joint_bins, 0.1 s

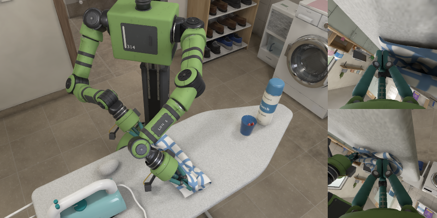R joints 36 14 -51 104 -130 63 99, 464 123 912, 25 74 -63, -52 -44 -73, 4. L joints 86 13 -117 49 64 -96 -168, 613 312 914, 6 77 -63, -46 -54 -70, 4. Torso joints 735. Camera 1092 338 1757, -69 -17 -71, -23 97 0

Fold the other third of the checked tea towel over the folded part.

128 128 128 128 128 128 128 50 128 128 128 127 128 128 128 51 128
